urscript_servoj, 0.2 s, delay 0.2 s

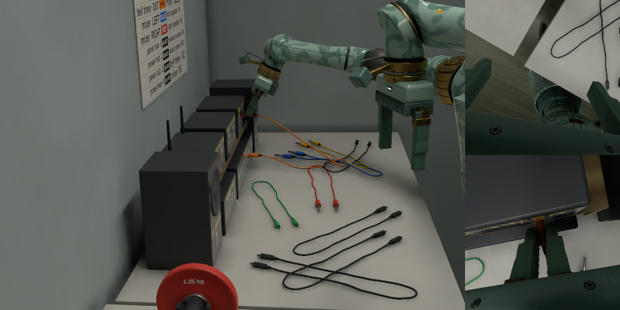R joints 89 83 -65 63 109 -87 24, 510 -705 165, 42 -15 -89, -33 -94 0, 10. L joints 147 43 -111 102 161 -115 93, 469 214 303, 0 0 -100, 0 -100 0, 110. Torso joints 231. Base. Camera 934 1148 622, -18 -94 -30, -98 21 -4
servoj([1.5545, 1.4407, -1.1280, 1.1002, 1.9000, -1.5172, 0.4247]) # right
rq_move(232) # right
servoj([2.5621, 0.7453, -1.9341, 1.7813, 2.8125, -2.0149, 1.6227]) # left
rq_move(0) # left
set_torso([0.231])
set_base([0.000, 0.000, 0.0000])

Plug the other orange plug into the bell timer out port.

servoj([1.5414, 1.4670, -1.1293, 1.1405, 1.8935, -1.4808, 0.4360]) # right
rq_move(186) # right
set_base([0.000, 0.000, 0.0012])
